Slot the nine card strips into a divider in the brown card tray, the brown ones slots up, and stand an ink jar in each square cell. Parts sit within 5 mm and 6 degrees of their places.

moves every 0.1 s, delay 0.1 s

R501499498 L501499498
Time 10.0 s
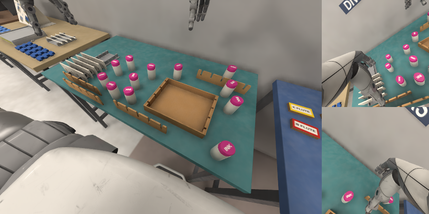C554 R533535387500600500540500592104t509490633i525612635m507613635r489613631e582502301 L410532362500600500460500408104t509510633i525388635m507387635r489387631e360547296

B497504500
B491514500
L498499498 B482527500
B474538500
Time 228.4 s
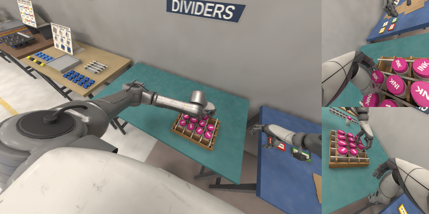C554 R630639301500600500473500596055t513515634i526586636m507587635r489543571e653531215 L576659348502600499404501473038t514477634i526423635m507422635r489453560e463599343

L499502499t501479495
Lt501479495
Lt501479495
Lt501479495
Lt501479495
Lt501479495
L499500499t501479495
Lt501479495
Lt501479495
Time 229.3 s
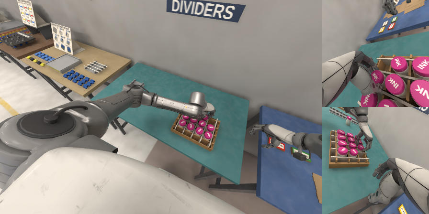C553 R630639302500600500473500596055t513515634i526586636m507587635r489543571e653531215 L577660348502600499404501473038t514477634i526423635m507422635r489453560e463600342

Lt501479495
Lt501479495
Lt501484497i499507499m500508498
Lt500495499i500502499m500503499
L499501499t500501500i500499500m500499500
hold
L499499499i500499500m500499500
Lt500501500i500499500m500499500
L498496500t500502500i500497500m500497500
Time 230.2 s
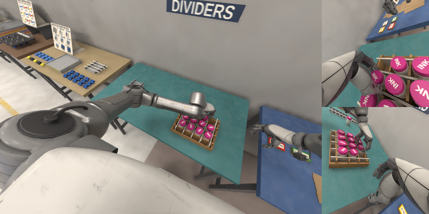C553 R630639302500600500473500596055t513515634i526586636m507587635r489543571e653531215 L577660348502600499404501473042t514479634i526422635m507421635r489453560e463600342

L498487500t499506500i500493500m500493500r500501503e501490506
L498476500t499506500i499493500r500503506
L496470501t499504500i499495500r500503507
L491470503t500501500r500502507
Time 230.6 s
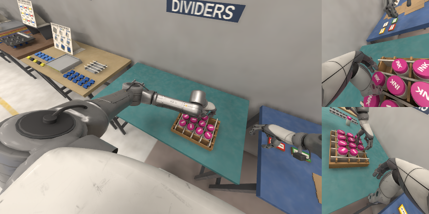C553 R630640302500600500473500596055t513515634i526586636m507587635r489543571e653531215 L577656348502600499404502473053t513484634i526416635m507414635r489455563e463597344

L479477510
L465486518r500500503
L455495523
L451499525r500500501
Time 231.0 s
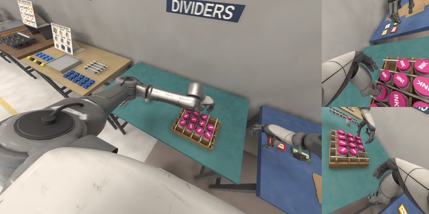C553 R630640302500600500473500596055t513515634i526586636m507587635r489543571e653531215 L571647351502600500404502473055t513485634i525414635m507413635r489457570e454592348

L449501526500500501500e457484506
L449503526
L450503526
L451502525
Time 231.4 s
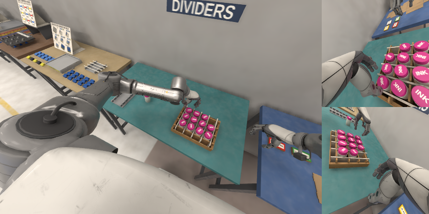C554 R630639301500600500473500596055t513515634i526586636m507587635r489543571e653531215 L551646361502600500404502473055t513485634i525414635m507413635r489457571e436586350

L450502526
L449503526
L449503526
L450502525500500501500
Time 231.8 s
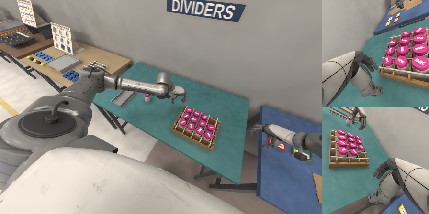C554 R630639301500600500473500596055t513515634i526586636m507587635r489543571e653531215 L528648373501600500404501473055t513485634i525414635m507413635r489457571e419579348

L450502525e475474497
L450502526
L450503526
L450503525
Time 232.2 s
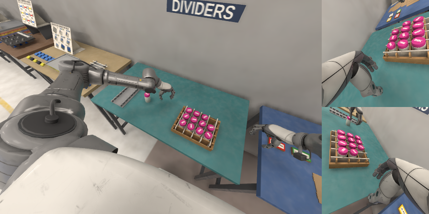C554 R630639301500600500473500596055t513515634i526586636m507587635r489543571e654531215 L508649384501600500404501473055t513485634i525414635m507413635r489457571e406570345

L450502525
L450502526500500501500
L453502524
L457502522
